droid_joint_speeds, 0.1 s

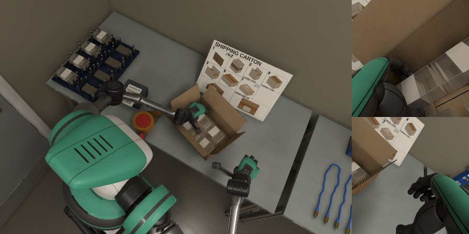R joints 85 102 -59 134 -98 61 -148, 431 -333 1059, 14 2 -99, 99 8 14, 62, tips 15 8 125, 21 86 125, 4 86 126, -13 86 122, -27 88 109. L joints 71 23 -79 97 20 -73 71, 577 -19 854, 21 -2 -98, -97 9 -21, 59, tips 15 -8 124, 24 -82 125, 6 -82 126, -10 -43 56, -22 -42 51. Torso joints 229. Base. Camera -2 -267 2122, 35 24 -91, 69 -72 8

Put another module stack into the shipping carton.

[0.01, 0.00, 0.02, -0.01, 0.02, 0.02, -0.01, 0.35, 0.000, 0.000, 0.000, 0.000, 0.000, 0.000, 0.000, 0.000, 0.000, 0.000, 0.000, 0.000, 0.000, 0.000, 0.000, 0.23, 0.03, -0.07, 0.09, 0.19, -0.09, 0.04, 0.37, 0.000, 0.000, 0.000, 0.000, 0.000, 0.000, 0.000, 0.000, 0.000, 0.000, 0.000, 0.000, 0.000, 0.000, 0.000, -0.006, 0.000, 0.000, 0.00]
